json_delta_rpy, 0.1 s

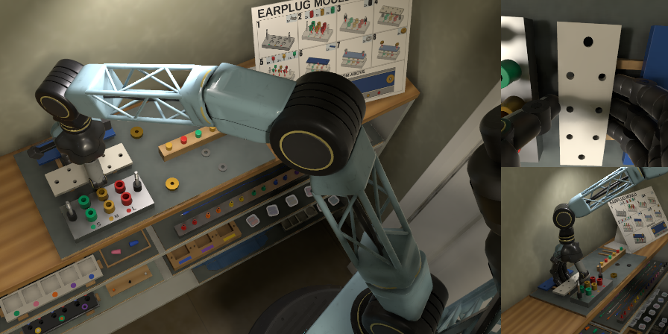R 754 220 36, 0 0 -100, 96 -29 0, 53, tips 0 -39 175, 30 37 178, 0 37 178, -30 37 178. Camera 187 508 1108, 25 -44 -86, -74 -66 12

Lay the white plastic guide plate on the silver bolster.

{"arm": {"position": {"x": 0.0, "y": 0.1, "z": 2.5}, "grip": 0.25}}
